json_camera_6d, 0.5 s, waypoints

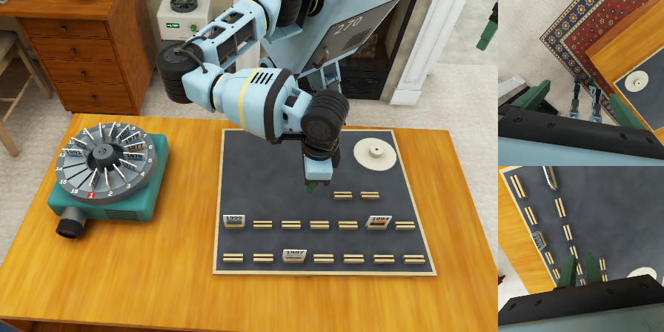R 132 39 815, 0 60 80, 2 -80 60, 18. L 605 -316 910, 0 60 80, -83 44 -34, 110. Base. Camera 818, 0 -60 -80
{"right": {"position": [0.132, 0.039, 0.815], "rotation": [-1.000, -0.014, 0.007, 0.015, -0.800, 0.599], "gripper": 0.018}, "left": {"position": [0.605, -0.316, 0.910], "rotation": [0.558, 0.661, -0.502, -0.830, 0.445, -0.337], "gripper": 0.110}, "base": [0.000, 0.000, 0.000]}

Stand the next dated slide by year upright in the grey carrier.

{"right": {"position": [0.287, 0.078, 0.816], "rotation": [-1.000, 0.000, -0.002, -0.001, -0.798, 0.602], "gripper": 0.018}, "left": {"position": [0.605, -0.316, 0.910], "rotation": [0.558, 0.661, -0.501, -0.830, 0.444, -0.338], "gripper": 0.110}, "base": [0.000, 0.000, 0.000]}
